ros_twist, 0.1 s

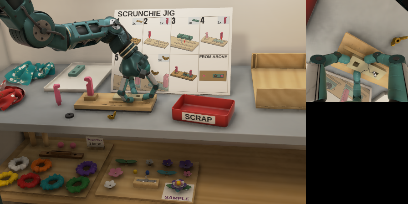R 466 -242 24, 0 0 -100, -9 100 0, 38, tips 0 -27 136, 24 14 136, -24 14 136. Camera -575 -635 541, 86 28 -43, 28 -96 -6

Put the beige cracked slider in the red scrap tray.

twist: {linear: {x: 0.003, y: -0.010, z: 0.010}, angular: {x: 0.00, y: 0.00, z: 0.00}}
gripper: {position: 0.023}
thumb: {thumb_x: 0.000, thumb_y: 0.000, thumb_z: 0.000}
index: {index_x: 0.000, index_y: 0.000, index_z: 0.000}
middle: {middle_x: 0.000, middle_y: 0.000, middle_z: 0.000}
